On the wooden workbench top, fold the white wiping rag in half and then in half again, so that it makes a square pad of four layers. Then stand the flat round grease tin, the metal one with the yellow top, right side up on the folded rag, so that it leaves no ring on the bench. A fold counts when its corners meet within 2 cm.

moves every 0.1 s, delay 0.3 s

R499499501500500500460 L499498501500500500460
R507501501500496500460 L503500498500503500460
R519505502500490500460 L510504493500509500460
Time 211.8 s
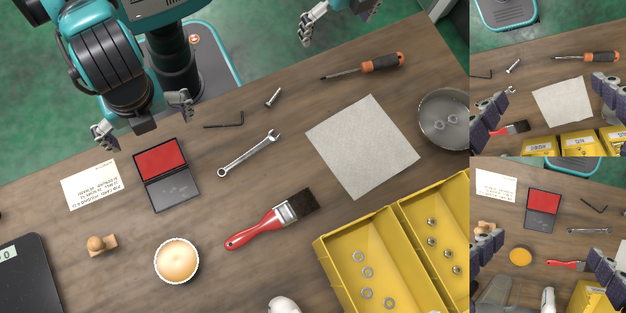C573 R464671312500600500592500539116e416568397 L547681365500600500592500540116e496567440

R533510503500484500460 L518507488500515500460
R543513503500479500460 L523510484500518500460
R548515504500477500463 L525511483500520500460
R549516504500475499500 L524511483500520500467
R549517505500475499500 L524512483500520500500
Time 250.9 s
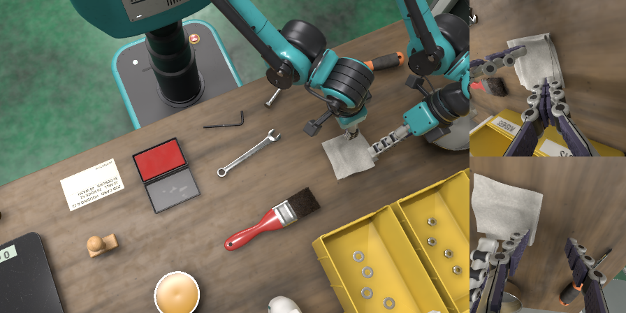C573 R560725336521597512460497592057e471612377 L577728318450583477575555535000e545622395

hold
hold
hold
L499502499
R499499500 L499502498500501500500
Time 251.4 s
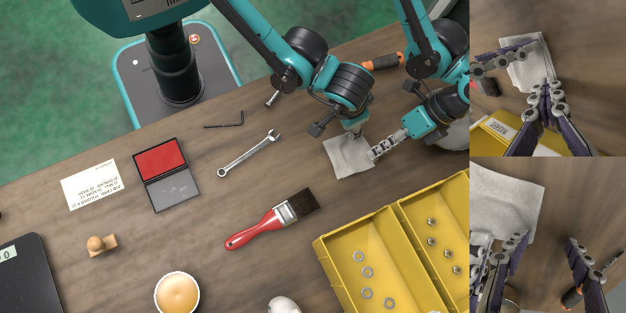C573 R562729337523597512460498592057e472615376 L577730318450583475574556537000e546623395

L498502497500503500500
L498502495500505500500
L497502494500506499500
L497502493500506499500
L497502493500505499500
L497502494500505499500
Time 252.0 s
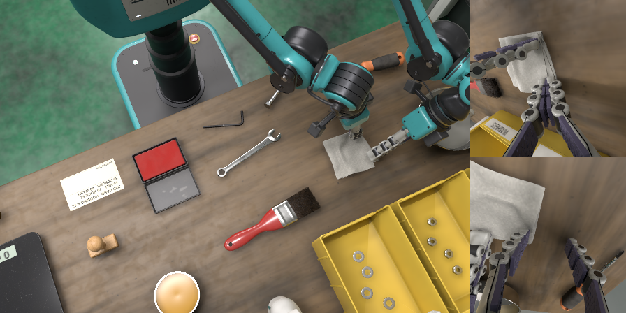C573 R562729337523597512460498592057e472615376 L577730317448583477575556534000e546625394

hold
L498502497
hold
hold
hold
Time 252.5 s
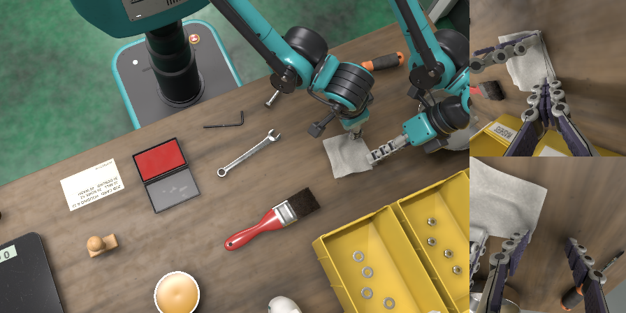C573 R562729337523597512460498592057e472615376 L576730315447583481578556529000e546628393

L499502497
L499502496
L499502495
L500501495
R499498500 L500499495
R499495500 L500496497
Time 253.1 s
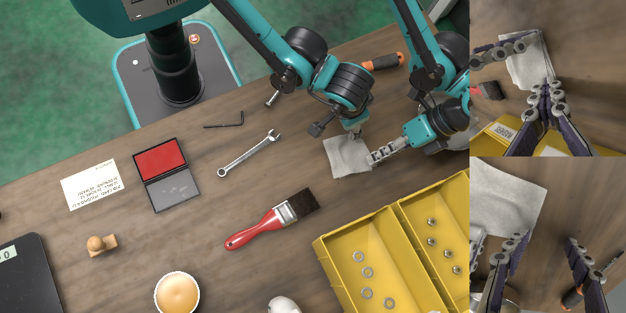C573 R562729337523597512460498592057e472615376 L576730315447583481578556529000e546628392

R497489500 L502490499
R494482499 L504483503
R490475497 L507476507
R487472496 L509475510
R489478496 L508481508
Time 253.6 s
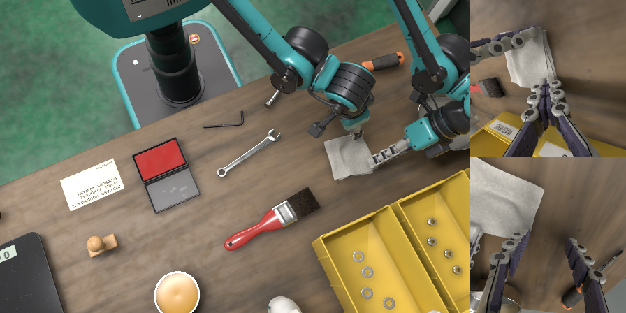C573 R562727336523597513460497592057e471613376 L577728313448583481578556529000e545627392

hold
hold
hold
hold
R498498501
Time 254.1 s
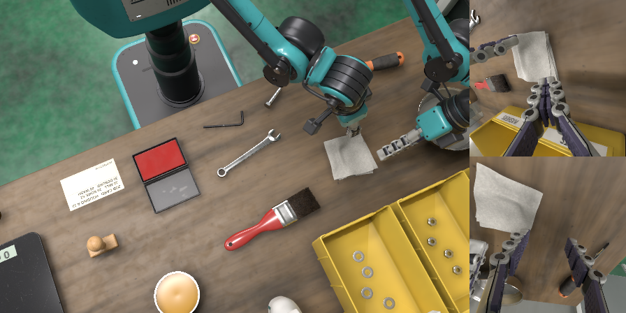C573 R558720335523597513460497592057e468608377 L580722316448583481578555529000e546624395

hold
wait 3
R488491493500506501540 L505487505500500500540
R476484484500513503540 L513477509500500499540
R464479474500519504540 L521467517502499494540
R458478469499523504540 L525463523505499489540
